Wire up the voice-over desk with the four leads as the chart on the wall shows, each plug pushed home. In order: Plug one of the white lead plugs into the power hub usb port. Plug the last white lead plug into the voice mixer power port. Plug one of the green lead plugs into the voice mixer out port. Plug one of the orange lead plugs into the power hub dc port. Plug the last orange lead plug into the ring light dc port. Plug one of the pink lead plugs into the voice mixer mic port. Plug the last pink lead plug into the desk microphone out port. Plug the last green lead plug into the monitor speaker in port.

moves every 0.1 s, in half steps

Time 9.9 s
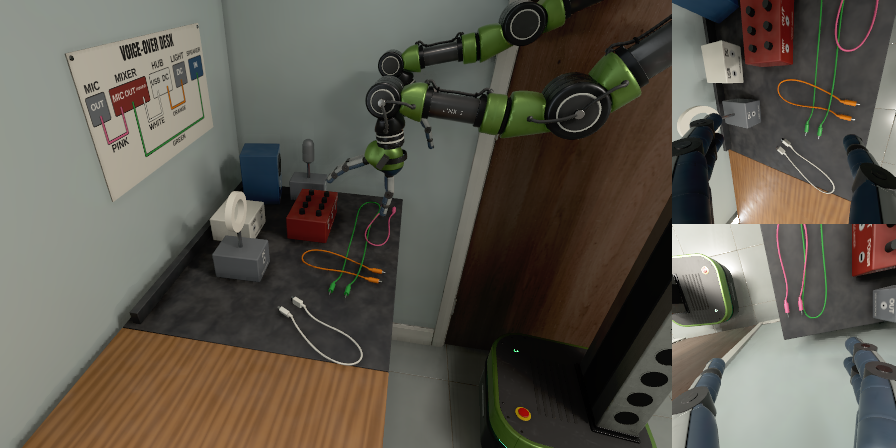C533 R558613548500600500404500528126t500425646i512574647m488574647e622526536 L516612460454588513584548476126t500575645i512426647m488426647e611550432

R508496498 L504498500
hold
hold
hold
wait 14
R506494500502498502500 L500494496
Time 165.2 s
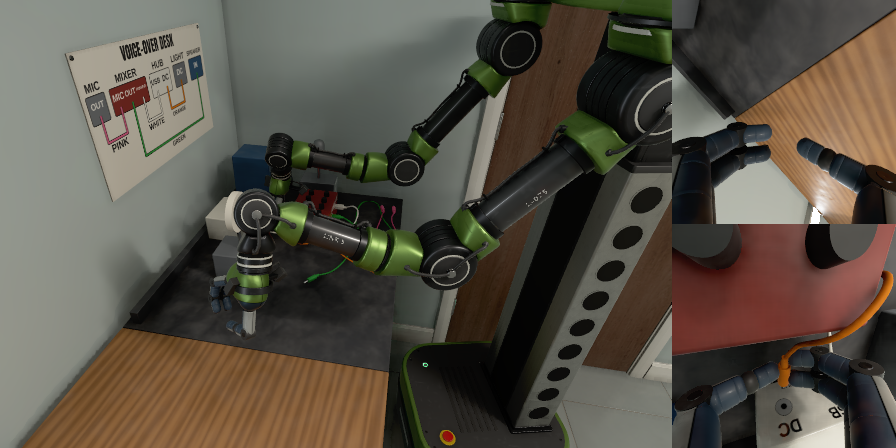C533 R457663508484596476489474404005t500488628i512510630m488510630e551614507 L451641385451586510553539424024t500521629i512480631m488480631e552609397

hold
hold
hold
hold
hold
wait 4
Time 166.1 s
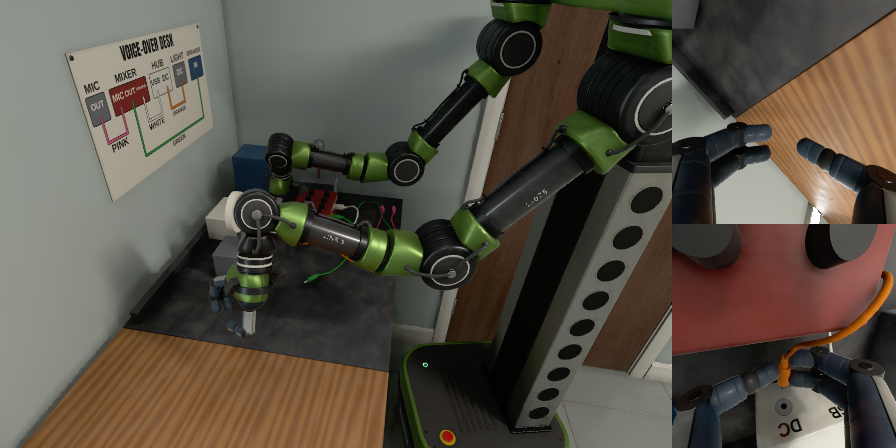C533 R457663508484596476489474404005t500488628i512510630m488510630e551614507 L451641385451586510553539424024t500521629i512480631m488480631e552609397

hold
hold
hold
hold
hold
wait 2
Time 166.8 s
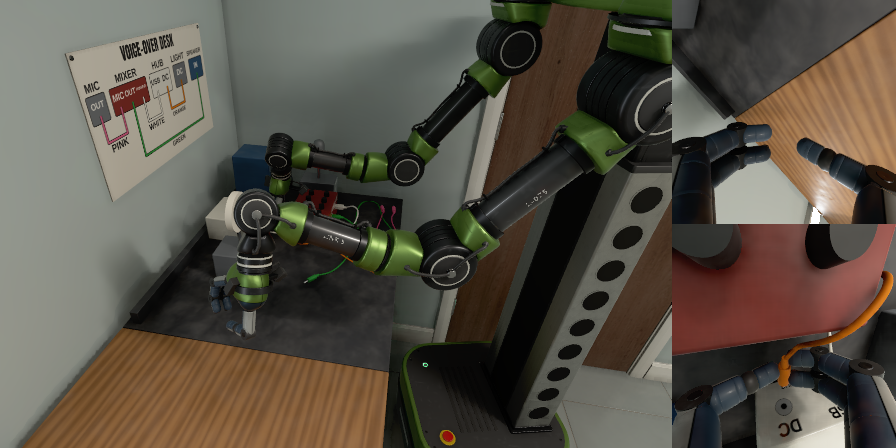C533 R457663508484596476489474404005t500488628i512510630m488510630e551614507 L451641385451586510553539424024t500521629i512480631m488480631e552609397

hold
hold
hold
hold
hold
hold
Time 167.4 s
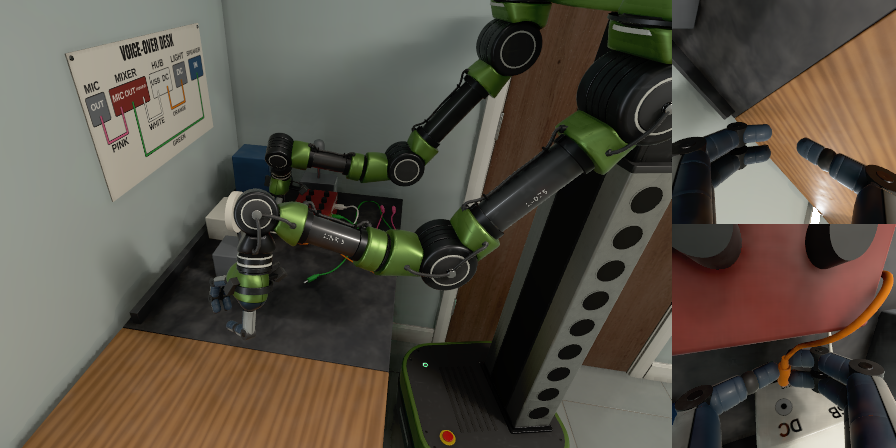C533 R457663508484596476489474404005t500488628i512510630m488510630e551614507 L451641385451586510553539424024t500521629i512480631m488480631e552609397

hold
hold
hold
hold
hold
hold
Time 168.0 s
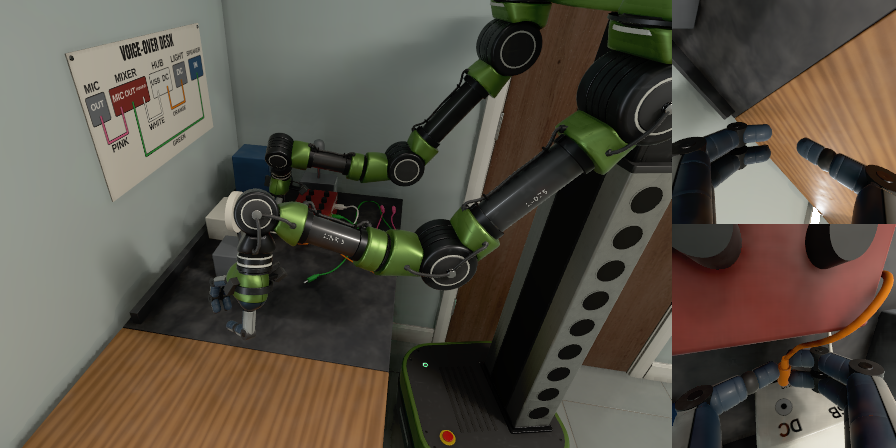C533 R457663508484596476489474404005t500488628i512510630m488510630e551614507 L451641385451586510553539424024t500521629i512480631m488480631e552609397

hold
hold
R502482501
R501466496
R500444481503494503500
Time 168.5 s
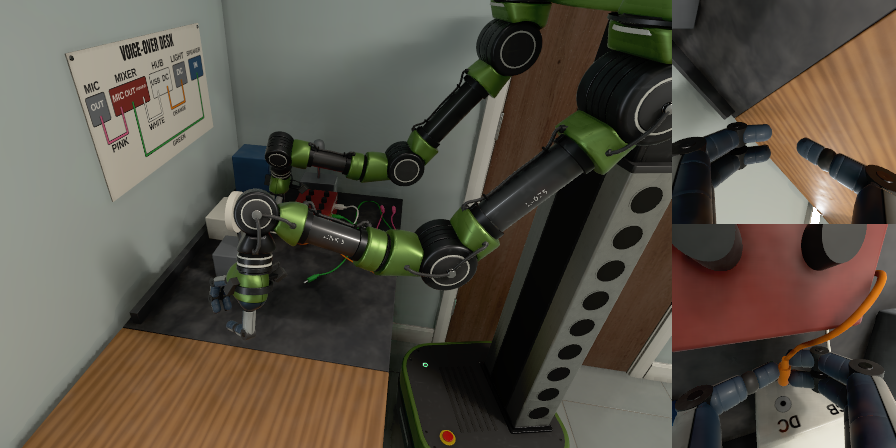C533 R457662508484596476489474404005t500488628i512510630m488510630e551614507 L451641385451586510553539424024t500521629i512480631m488480631e552609397

R503432461509488505500
R510428436513482507500
R520434414517476506500
R535450400520470503500
R550468395523466500500
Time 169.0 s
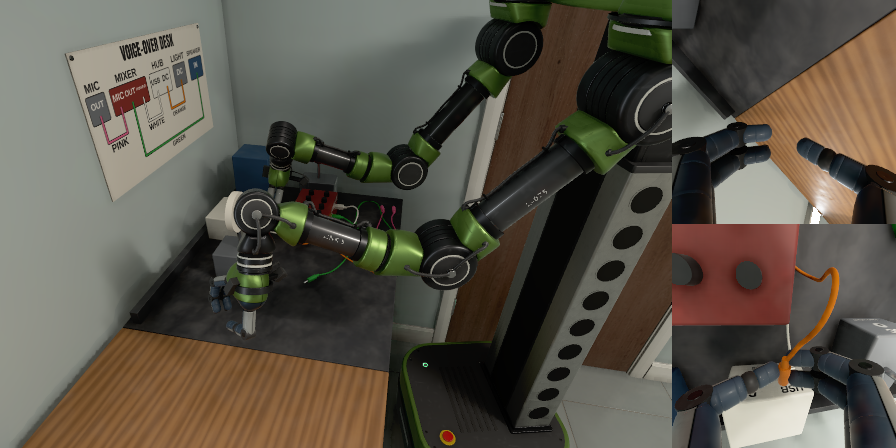C533 R459649496483597482501482402005t500488628i512510630m488510630e552614501 L451641385451586510553539424024t500521629i512480631m488480631e552609397

R561492399524462493500
R569512401523458489500
R570528404520452486500
R568534403517448483500
R556532397512442483500
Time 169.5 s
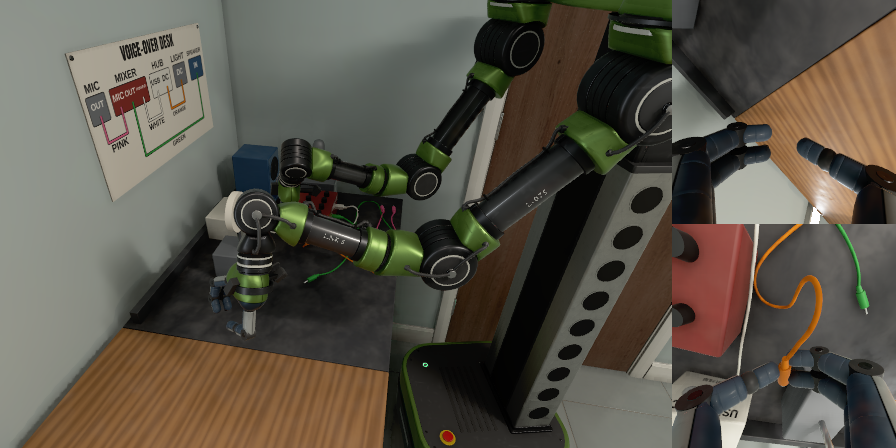C533 R471651477493600493529496404005t500488628i512510630m488510630e559617492 L451641385451586510553539424024t500521629i512480631m488480631e552609397

R541524389508436484500
R524510383502434488500
R511498379497432490500
R500488379495432496500
R496488380493432502500
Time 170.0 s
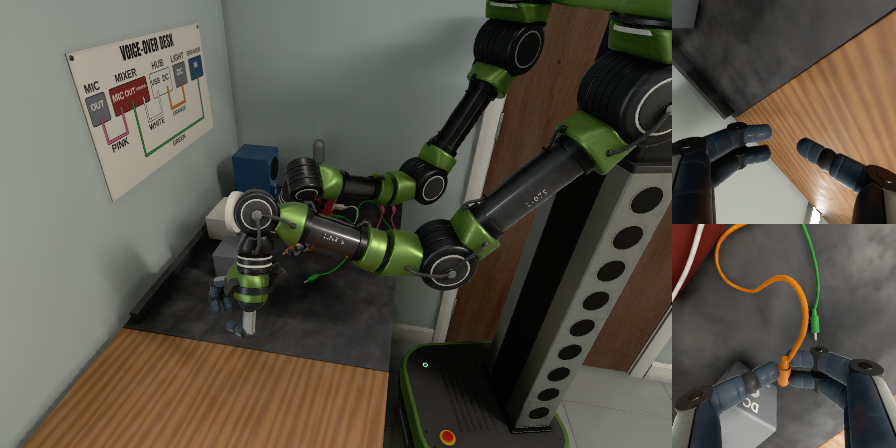C533 R476654454504600495566494426005t500488628i512510630m488510630e559615484 L451641385451586510553539424024t500521629i512480631m488480631e552609397

R493498383494430506500
R496514392494428511500
R503546414498428512500
R511570440502436511500
R513576469503454510500
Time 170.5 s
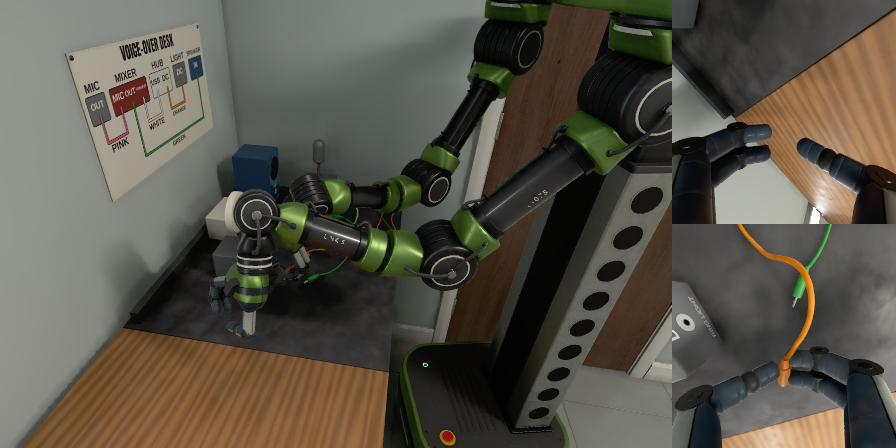C533 R474658435502600495593497464005t500488628i512510630m488510630e561614479 L451641385451586510553539424024t500521629i512480631m488480631e552609397

R511566487502472507500
R507554498
R504544501
R503536503
R501528503
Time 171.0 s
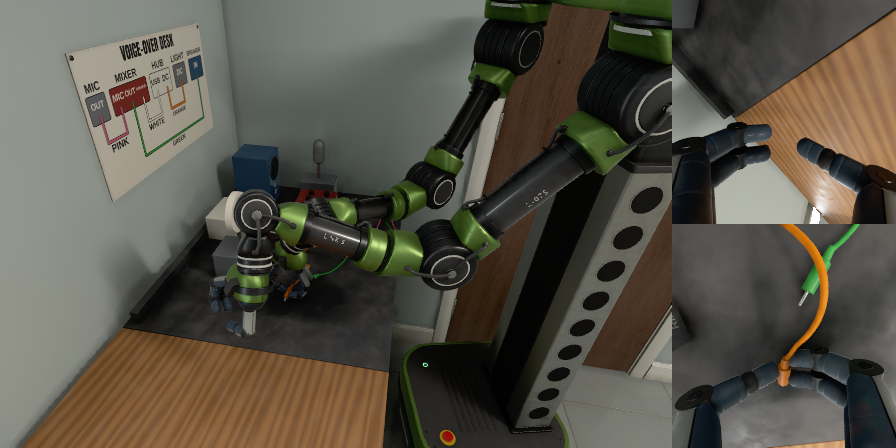C533 R476669433499600497597500476005t500488628i512510630m488510630e564616480 L451641385451586510553539424024t500521629i512480631m488480631e552609397

R501518503
hold
hold
hold
hold
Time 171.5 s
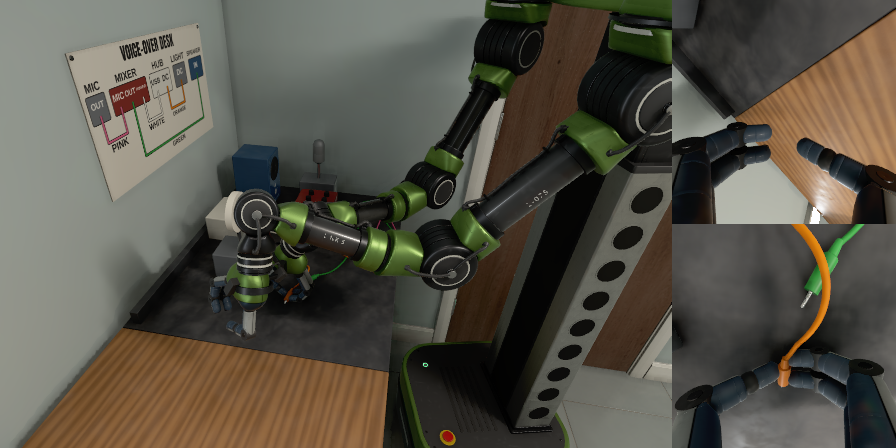C533 R475672433499600496597500476005t500488628i512510630m488510630e564616480 L451641385451586510553539424024t500521629i512480631m488480631e552609397

Rt500502499i500500499m500499499
Rt500496500i500505500m500505500
Rt500492501i500509500m500509500
Rt500491501i500509500m500509500
Rt500494501
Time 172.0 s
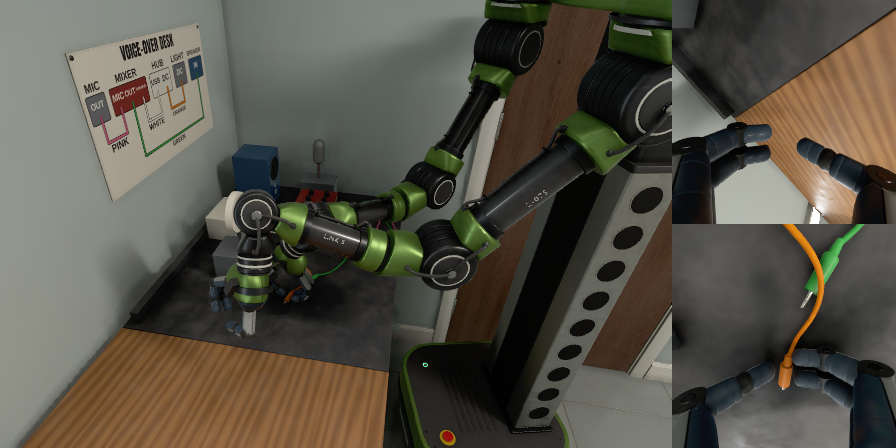C533 R475672433499600496597500476018t500482629i512517630m488517630e564616480 L451641385451586510553539424024t500521629i512480631m488480631e552609397

Ri500503501m500503501
Rt500498501
R502496501
R502486501
R502474501m500499500
